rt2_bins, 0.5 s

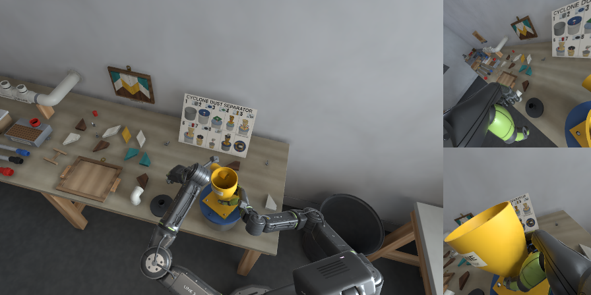R 533 112 232, 59 62 -51, 73 -68 1, 68, tips 16 6 124, 21 91 125, 4 88 126, -13 82 122, -28 84 109. L 574 288 331, -3 1 -100, -86 -51 2, 56, tips 15 -11 124, 21 -82 126, 4 -82 125, -12 -83 121, -28 -85 110. Base. Camera 21 362 1314, 56 -23 -80, -28 -96 7

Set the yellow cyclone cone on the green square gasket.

0 128 128 128 128 128 128 0 127 104 127 128 147 127 128 145 128 128 146 128 128 144 122 128 128 128 128 128 128 108 128 128 128 128 128 128 128 128 128 128 128 128 128 128 128 128 128 128
